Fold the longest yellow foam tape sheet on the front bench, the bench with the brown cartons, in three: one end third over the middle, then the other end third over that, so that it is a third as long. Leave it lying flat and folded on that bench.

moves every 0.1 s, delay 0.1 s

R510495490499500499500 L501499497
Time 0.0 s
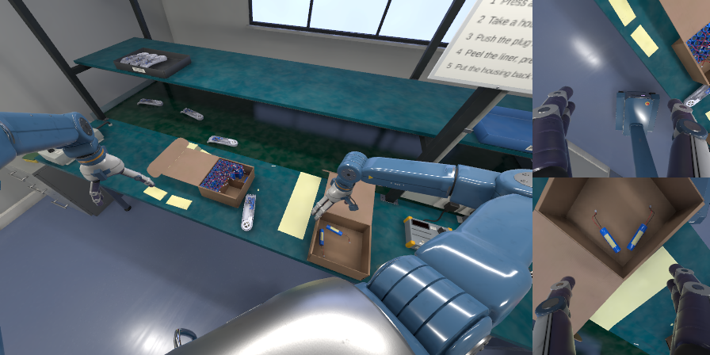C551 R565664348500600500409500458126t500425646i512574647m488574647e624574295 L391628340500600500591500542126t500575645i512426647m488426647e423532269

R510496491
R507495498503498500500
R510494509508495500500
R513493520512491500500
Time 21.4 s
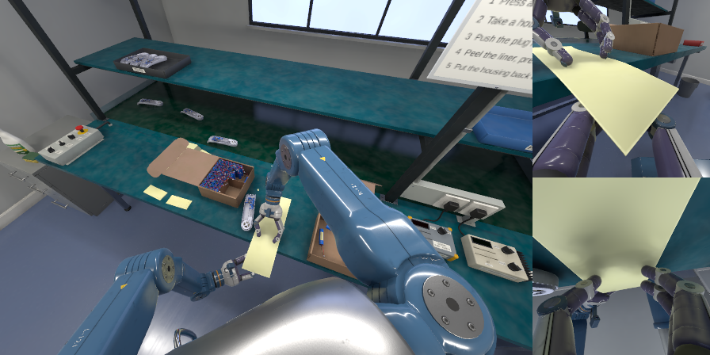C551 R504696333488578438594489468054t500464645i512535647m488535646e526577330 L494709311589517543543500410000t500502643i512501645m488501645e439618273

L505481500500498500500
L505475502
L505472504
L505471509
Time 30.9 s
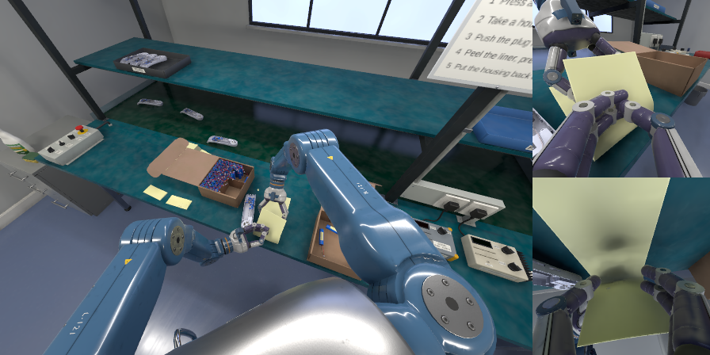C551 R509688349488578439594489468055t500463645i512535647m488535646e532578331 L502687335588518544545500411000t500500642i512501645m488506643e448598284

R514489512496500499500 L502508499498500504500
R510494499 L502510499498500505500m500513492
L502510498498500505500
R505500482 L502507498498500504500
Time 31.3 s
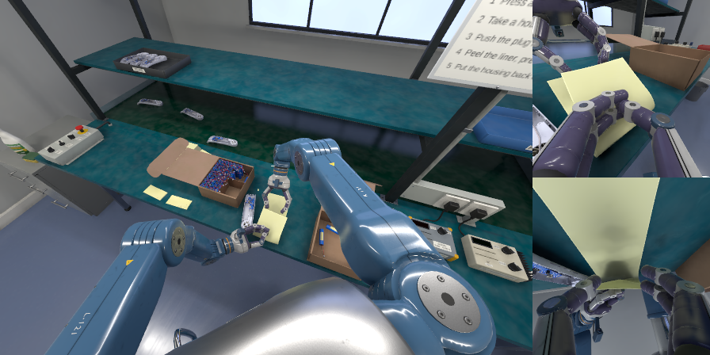C551 R512684360489578438594489469055t500463645i512535647m488535646e535585331 L502692335587524544545501411000t500500642i512501645m488506643e448599283

L502505498
hold
L501499497
hold
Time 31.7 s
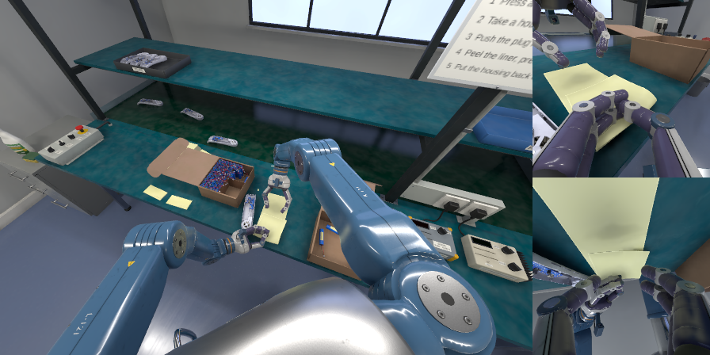C551 R513684360489578438594489469055t500463645i512535647m488535646e536585332 L502695335586527543545501411000t500500642i512501645m488506643e448600283

hold
hold
hold
R504501481
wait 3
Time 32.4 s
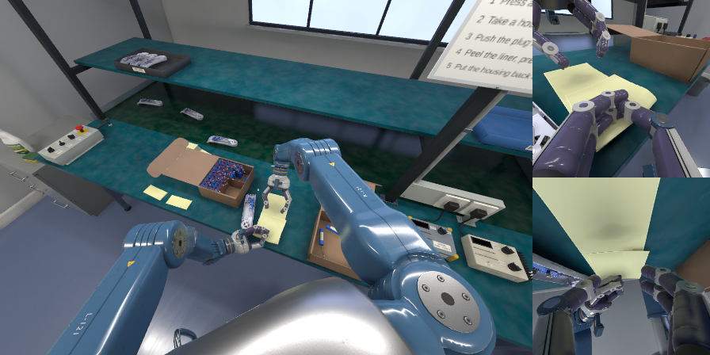C551 R512684360489578438594489469055t500463645i512535647m488535646e535585332 L502695335586527543545501411000t500500642i512501645m488506643e448600283

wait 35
R501494482502500499500
R498486481507499498500
R497482480508498498500 L502497497500500500500
R497482479508498498500
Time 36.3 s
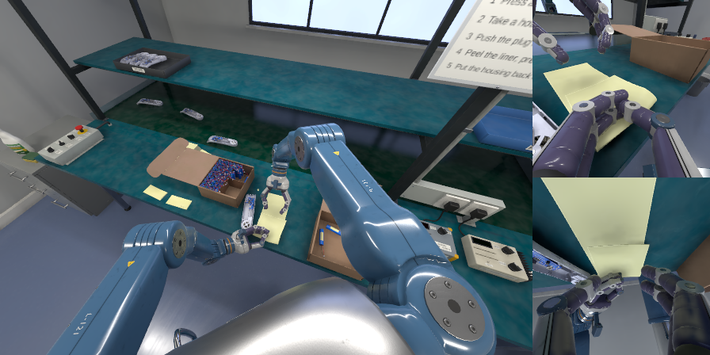C551 R511680356491583445595490469055t500463645i512535647m488535646e534569332 L502695335586527543545500411000t500500642i512501645m488506643e449600283

R495485478511497498500
R493491476515497498500
R492495472516497498500 L501494497500500499500
R491496470516496498500 L499488495501500497500
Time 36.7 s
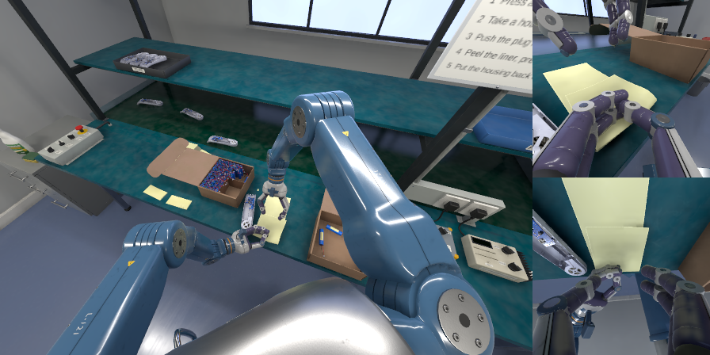C551 R508676346495593462596493471055t500463645i512535647m488535646e529550327 L502694335586527543545500411000t500500642i512501645m488506643e449600283

R491496469517496497500 L495484491502500496500
R491496470517497498500 L489484485503500496500
R492499473515497499500 L480488478503500496500
R493503478511497499500 L471494471502500496500
